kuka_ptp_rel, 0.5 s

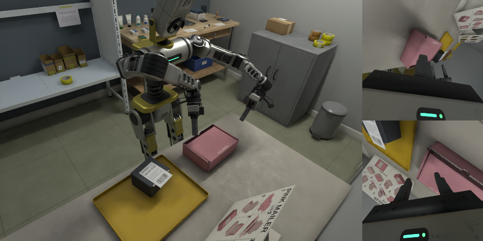R joints 116 15 -126 125 -108 82 71, 400 -128 1001, 48 -36 -80, -45 68 -58, 59. L joints 60 49 -62 89 -68 65 -136, 489 124 1001, 3 -76 -65, 27 -62 74, 0. Torso joints 466. Base. Camera 884 -741 1684, -54 57 -62, 70 71 4

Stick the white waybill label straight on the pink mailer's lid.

R: PTP_REL {A1 -1.59, A2 1.60, A3 -2.31, A4 -13.97, A5 8.48, A6 6.82, A7 12.26}
R: GRIP(54.7)
